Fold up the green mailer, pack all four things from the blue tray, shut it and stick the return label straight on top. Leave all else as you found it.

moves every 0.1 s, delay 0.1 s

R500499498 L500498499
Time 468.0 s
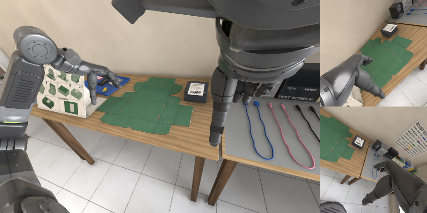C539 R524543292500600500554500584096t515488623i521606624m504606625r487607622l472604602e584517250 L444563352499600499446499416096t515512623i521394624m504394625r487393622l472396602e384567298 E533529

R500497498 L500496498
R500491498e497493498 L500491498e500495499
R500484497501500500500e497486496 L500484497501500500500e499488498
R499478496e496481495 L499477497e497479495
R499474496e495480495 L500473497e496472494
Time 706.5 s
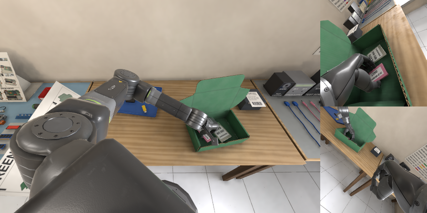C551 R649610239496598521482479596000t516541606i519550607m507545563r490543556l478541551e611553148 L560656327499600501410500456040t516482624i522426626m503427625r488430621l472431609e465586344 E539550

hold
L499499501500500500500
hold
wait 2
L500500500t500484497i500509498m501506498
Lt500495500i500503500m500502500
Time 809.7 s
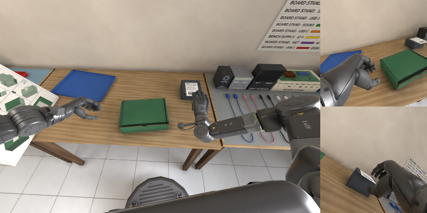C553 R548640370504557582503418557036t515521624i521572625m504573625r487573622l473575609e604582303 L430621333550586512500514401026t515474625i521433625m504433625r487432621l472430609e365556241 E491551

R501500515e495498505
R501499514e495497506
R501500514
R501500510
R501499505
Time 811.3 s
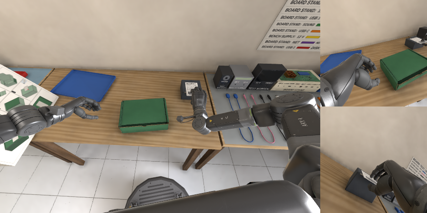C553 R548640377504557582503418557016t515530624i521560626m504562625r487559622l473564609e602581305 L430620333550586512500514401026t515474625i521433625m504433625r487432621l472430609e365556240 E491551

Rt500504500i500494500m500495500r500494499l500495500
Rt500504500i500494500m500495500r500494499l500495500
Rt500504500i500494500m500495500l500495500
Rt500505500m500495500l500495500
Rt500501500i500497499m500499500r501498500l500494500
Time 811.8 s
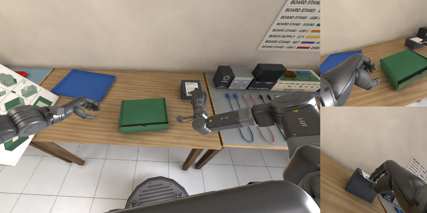C553 R548640377504557582503418557003t515535625i521553626m504554626r487551621l472555609e602581305 L430620333550586512500514401026t515474625i521433625m504433625r487432621l472430609e365556241 E491551

Rt500506498i500495498m500500499r500496500l500494500
Rt501512496i499493497m500499498
Rt501515494i499491496m500497498r500498499
Rt501514495m500498499r501497499
Ri499491497m500497500l500499500
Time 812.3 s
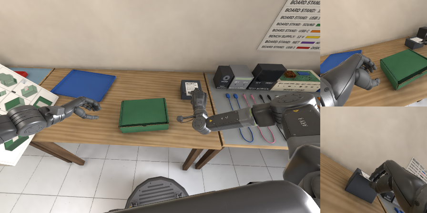C553 R548640378504557582503418557000t515538624i521552626m504553624r487550622l473550609e602581305 L430620333550586512500514401026t515474625i521433625m504433625r487432621l472430609e365556241 E491551

Ri499490497m500497499
Rr501496498
hold
hold
R500498498
R500495497500500500500
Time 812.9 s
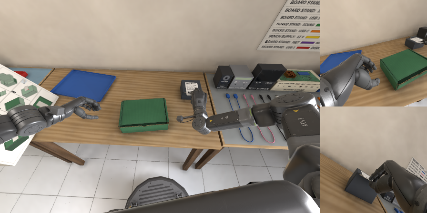C553 R548639378504557582503418557000t515538624i521551626m504553624r487550622l473549609e602581305 L430620333550586512500514401026t515474625i521433625m504433625r487432621l472430609e365556241 E491551

R499492494
R499489491
R499487487
R500485488
R500483486
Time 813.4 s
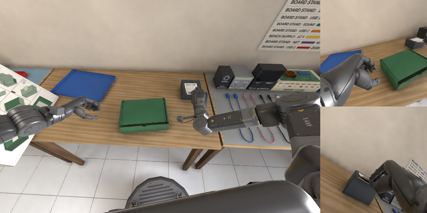C553 R548635374504557582503418557000t515540623i521551626m504552624r488548621l473549609e605578303 L430620333550586512500514401026t515474625i521433625m504433625r487432621l472430609e365556240 E491551

R499480485t501509497m500497499r500501501e510489496
R500476484e510487496
R499472483e511486495
R500468483e513486493
R499468485e512486493
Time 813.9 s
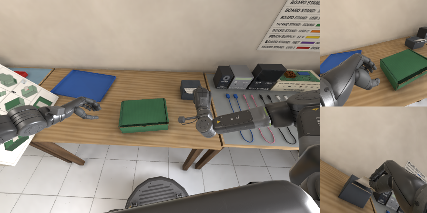C553 R547624366504557582503418557000t515540623i521550626m504552624r488548621l473549609e611573301 L430621333550586512500514401026t515474625i521433625m504433625r487432621l472430609e365556241 E491551

R500478490
hold
hold
hold
hold
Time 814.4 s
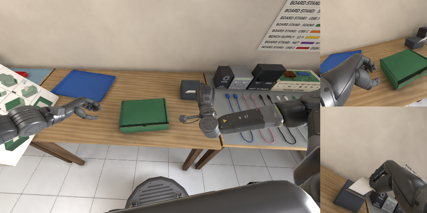C553 R547617363504557582503418557000t515540623i521550626m504552624r488548621l473549609e612570300 L430621333550586512500514401026t515474625i521433625m504433625r487432621l472430609e365556241 E491551

R481499490500498500500
R461499480500496500500e477513517
R449498475500496500500t502509497m501496498r500499500e467517523
R448498475500496500500
R449497474500496500500e466527514
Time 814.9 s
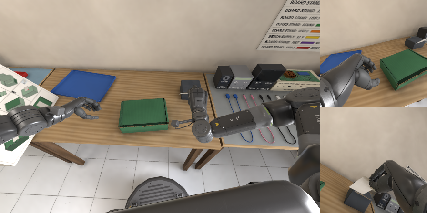C553 R532616356500557582500418557000t515540623i521550626m504552624r488548621l473549609e601576307 L430621333550586512500514401026t515474625i521433625m504433625r487432621l472430609e365556241 E491551

R451498473500496500500e467534507
R451498474500496500500e468541500
R451499476500495500500e467543495
R451499480500496500500e466545489
R453500484500497501500e465544485
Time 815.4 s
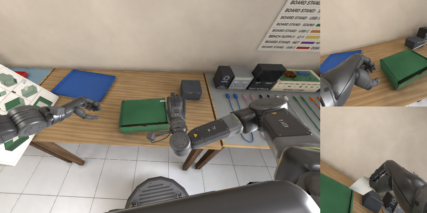C553 R504616343494557582496418557000t515540623i521550626m505552624r488547621l473549609e585596307 L430621333550586512500514401026t515474625i521433625m504433625r487432621l472430609e365556241 E491551

R455501491500498501500m500495497r500499500e463536487
R456502497e462528490
R457501501e460522491
R461502501
R475501500
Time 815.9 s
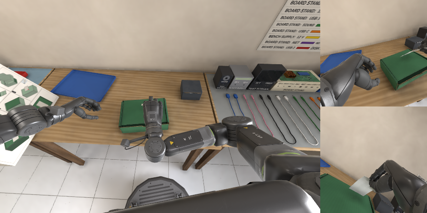C553 R484617341493557582495418557000t515540623i521550626m504551624r488546621l473549609e566610302 L431621333550586512500514401026t515474625i521433625m504433625r487432621l472430609e365556241 E491551

R490499500
R500499500
hold
hold
R500501506500501500500
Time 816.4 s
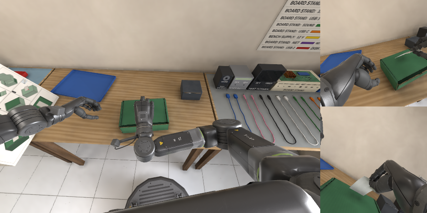C553 R479617341492557582495418557000t515540623i521550626m504551624r488546621l473549609e563610301 L431621333550586512500514401026t515474625i521433625m504433625r487432621l472430609e365556241 E491551

R499502513500503500500
R499504515500504500500
R500506511
R501509506
R501510501
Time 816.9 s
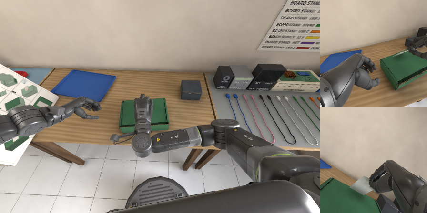C553 R479619346496557582497418557000t515540623i521550626m504551624r488546621l473549609e562611301 L431621333550586512500514401026t515474625i521433625m504433625r487432621l472430609e365556241 E491551

R502511496
R501512492e498504497
R501514490e498504496
R501515490e497506494
R502516490e498507492
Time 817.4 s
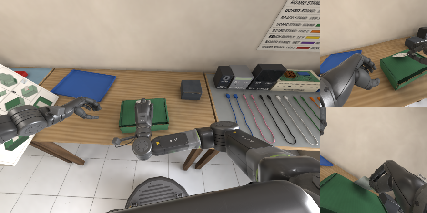C553 R479626344496557582497418557000t515540623i521550626m504551624r488546621l473549609e561613299 L431621333550586512500514401026t515474625i521433625m504433625r487432621l472430609e365556241 E491551

R502516490e498507493
R502515491
R502514493
R501509496
hold
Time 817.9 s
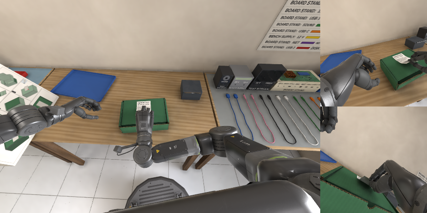C553 R479633339496557582497418557000t516540623i521550626m504551623r488547622l473549609e561616296 L431620333550586512500514401026t515474625i521433625m504433625r487432621l472430609e365556241 E491551

R501500500t501509497r500498499
hold
hold
L508500506501507503500t500502500i500498500m500498500r500498500l501498500
L515500511502515506500
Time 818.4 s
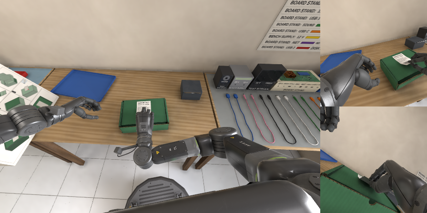C553 R479634339496557582497418557000t516539623i521550626m504551623r487547622l473549609e561616296 L431621333550586512499514401026t515474625i521432625m504433625r487432621l472430609e365556242 E491551

L518500515504519508500l500498500e508486532
L517500514504519508500e508490528
L518500513504519509500
L518500513504519509500
L519500513504519508500
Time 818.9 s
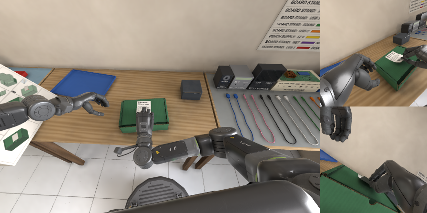C553 R479634339496557582497418557000t516539624i521550626m504550623r487546621l473549609e561616296 L439621339540592503466518408030t515476625i521431625m504431625r487430621l472428609e370552257 E491551

L519502512503519508500
Rt500510497m500497499r501498499 L519501512504519508500
L519501513504519508500
L519501513504519508500
L520501512503519508500
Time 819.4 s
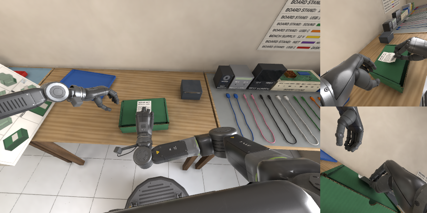C553 R479633339496557582497418557000t515539624i521550626m504550624r488546621l473549609e561616296 L448622345527596497436516425030t515476625i521431625m504431625r487430621l472428609e376558269 E491551

L520501512504519508500e520503528
L520501512504519508500
L519501512504519508500
R501500499 L519502511503519508500
L519501511504519508500
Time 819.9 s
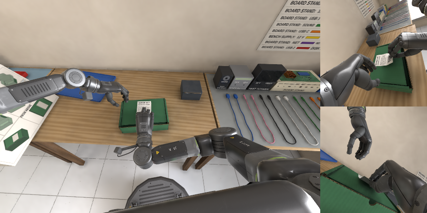C553 R479634339496557582497418557000t515539624i521550626m504550624r488546621l473549609e561616296 L457624351513599496413509451030t515476625i521431625m504431625r487430621l472428609e387560282 E491551

L520501511504518508500
L521502511504517508500
L523503511503515507500
L529508510502510504500e530502522
L535513508501504502500
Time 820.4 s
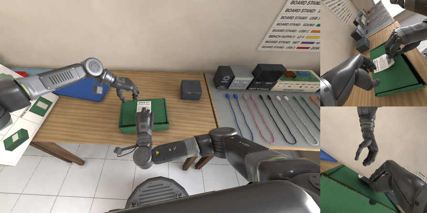C553 R479634339496557582497418557000t515539624i521550626m504550624r488546621l473549609e560616295 L466626357500600500402500479030t515476625i521431625m504431625r487430621l472428609e400561293 E491551

L536518506
L530519504
L518519503
L507516501
L501513500
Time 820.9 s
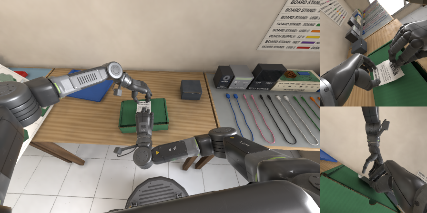C553 R479634339496557582497418557000t515539624i521550626m504550624r488546621l473549609e560616295 L479636360499600500402499480030t515476625i521431625m504431625r487430621l472428609e410567298 E491551

L501509499
L500507499
L500506498
L499506498t500499500
Lm500499500
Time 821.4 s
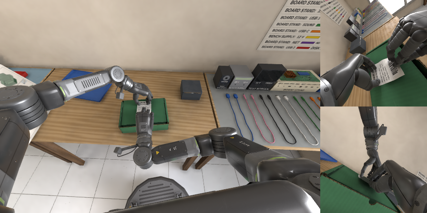C553 R479634339496557582497418557000t515539624i521550626m504550624r488546621l473549609e560616296 L480638360499600501402499480030t515476625i521431625m504431625r487430621l472428609e411568299 E491551

hold
hold
Rt500505498i500496498m500498499r500499499 Lm499499501
Rt501500500i500499500m500499500r500500501
Rt500499500i500501500m500501500r500501500l500501500
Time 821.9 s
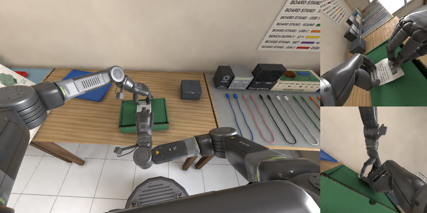C553 R479634339496557582497418557000t515538624i521550625m504550624r488546621l473549609e560616296 L480638360499600501402499480030t515476624i521430625m504431625r487430621l472428609e411568299 E491551

Rt500499500i500502500m500502500r500502500l500502500 Lt500499500
Rt500498500i500503500m500503500r500503500l500503500
Rt500497500i500503500m500504500r500504500l500504500 Lt500498500m500499501
Rt500491500i500512501m500508501r500513501l500511500
Rt500491500i500510500m500508501r500511500
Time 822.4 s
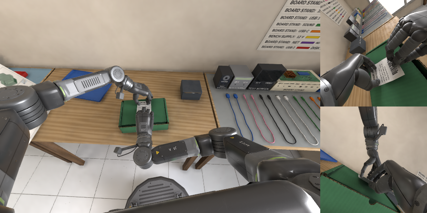C553 R479634339496557582497418557007t515534624i521556626m504556624r488552621l473555609e560616296 L480638360499600501402499480030t515476624i521430625m504431625r487430621l472428609e411568299 E491551

Rt500492500m500506501l500506500
Rt499495500m500503501r500505500l500505500
R500499497 Lm500498501
R501499494
R501500491t500502500e501507491
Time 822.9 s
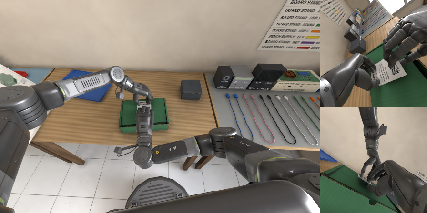C553 R479634339496557582497418557022t515525624i521563625m504562625r488562622l473564609e560616295 L480638360499600501402499480030t515476625i521430625m504431625r487430621l472428609e410568298 E491551

R502501491t500505500e502509487
R502501491t500506500i500499500e501509488 Lt500498499
R501500490e500505493
R501498485e500506491
R502494478e502510485
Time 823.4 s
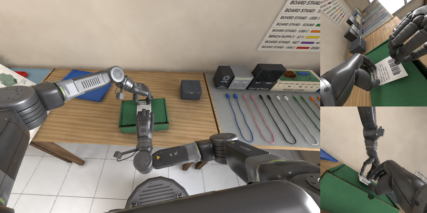C553 R479634333496557582497418557016t515531624i521562625m504562625r488563622l473565609e561620291 L480638360499600501402499480030t515476624i521431625m504431625r487430621l472428609e410569298 E491551

R504492473e503514478 Lt500497500i500501500m500500501
R504491472e503515475 Lt500493499i500503500m500501500
R503493478e502512479 Lt501491499i500504500m500502500
R501496488 Lt501492499
Lt500497500m500501500
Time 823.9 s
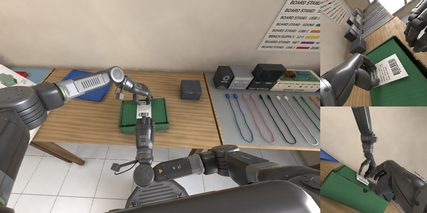C553 R480631322496558582497418557016t515532624i521562625m504562625r488563622l473565609e562626281 L480638360500600501402500480022t516470623i521433625m504432625r487430621l472428609e410569299 E491551

R500499500 L498506498499501501500t500502500i499500500m500499500
Lt499508502i500496501m500497501
Lt499509502
R502498500 L498505499t499511501i500494500m500496501r500499500l500499500
R511492499e511503491 L498500498t499512501i500494500m500496501e499495501
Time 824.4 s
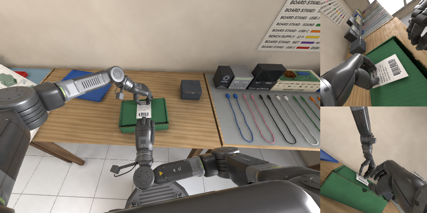C553 R481631322496557582497418557016t515532624i521562625m504562625r488563622l473565609e563626281 L480638360500600501402500481022t516470624i521433625m504432625r487430621l472428609e411569299 E491551

R522485499e521503488 L499494497t499512501m500496501
R530481498e528499493 L500491489t499508501m500496501
R533479499500499500500e533492501 L502492482t500499500i500501500m500499500
R540481504496496498500e546483506 L501497481t500496500i500502500m500501500
R547484509493492497500e561473509 L501501487t501495500m500502500
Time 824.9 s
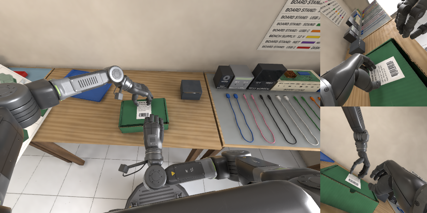C553 R493623321495558581496419558015t515532624i521562625m504562625r488563622l473565609e578623279 L480636355499600500402499481038t515481625i521428625m504428626r487429621l472427609e406565297 E491551

R553486513490489496500e573460508 L501506493
R556486514489488496500e579447504 L501508497
R556487514488487496500e580433498 L500506499
R552490514489488497500e572427491 L500505500
R533494509493492498500 L499504499
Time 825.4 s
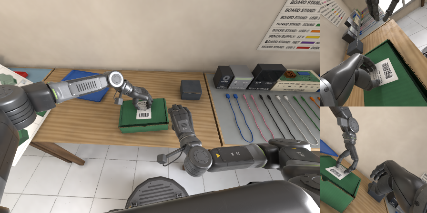C553 R521617328483574565477433570015t515532624i521562625m504562625r488563622l473565609e615596280 L480638353499600501402499481033t516478625i521429625m504430625r487429621l472427609e405566297 E491551

R513497504
L498504499t499498499
hold
hold
Li500499500
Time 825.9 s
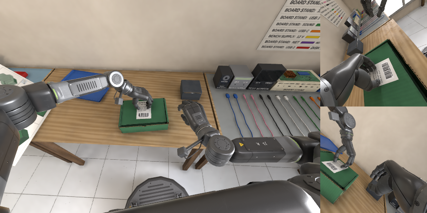C553 R524617329482575563474434571015t515532624i521562625m504562625r488563622l473565609e619590278 L480638353499600501402499481032t515477624i521430625m504430625r487429621l472427609e406566297 E491551

Lt500495499i500502500m500501500
Lt501491499i500504500m500502500
hold
Lt500504501i500499500m500498501
R498499500
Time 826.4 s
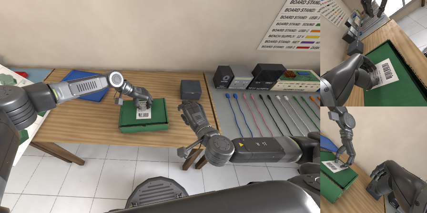C553 R524617329482575563474434571015t515532624i521562625m504562625r488563622l473565609e619590278 L480638353499600501402500481024t516470623i521431625m504432625r487429621l472427609e405566296 E491551

Lm500497501
Lt499505501m500497501
Lt499505501m500497501
Lt499505501i501499501
Lt499506501m500497501
L497504498
Lt499505501m500497501
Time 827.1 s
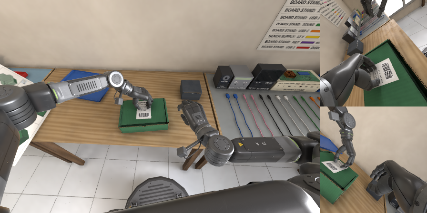C553 R524617329482575563474434571015t515532624i521562625m504562625r488563622l473565609e619590279 L480638353499600501402499481032t515476624i521430626m504430625r487429621l472427609e405566296 E491551

hold
L498501497499500501500i500499500
L498495497
L499491493m500499501
L501491486t501499499i500501499m500501500
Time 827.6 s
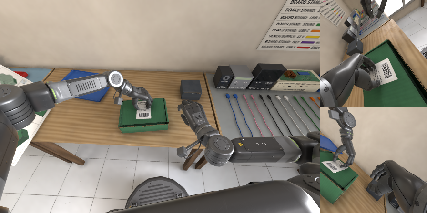C553 R524617329482575563474434571015t515532624i521562625m504562625r488563622l473565609e619590278 L479637352498600500402498481037t514480625i521429626m504427626r487429621l472427609e405565296 E491551

L502496482t501497499m500502499
L501501485i500501500
L500504491
L499506496t500499500
L499506499
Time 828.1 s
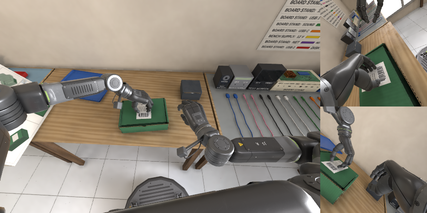C553 R524617329482575563474434571015t515532624i521562625m504562625r488563622l473565609e619590278 L480638346498600500402498481033t515477624i521430625m504429625r487429621l472427609e402564294 E491551

L499506500
L499504499
hold
L499500498m500500501
L499494498
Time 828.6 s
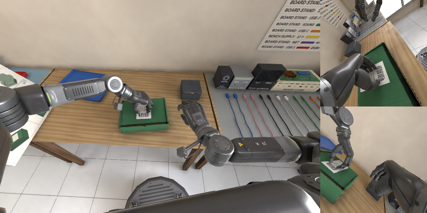C553 R524617329482575563474434571015t515532624i521562625m504562625r488563622l473565609e619590279 L480639347499600500402499481032t515477624i521430625m504430625r487429621l472427609e402565294 E491551

L500491493i499499500e496490499
L501491485i500499500e493488497
L501497481e492492496
L501502485e495498497
L500505492e498503498
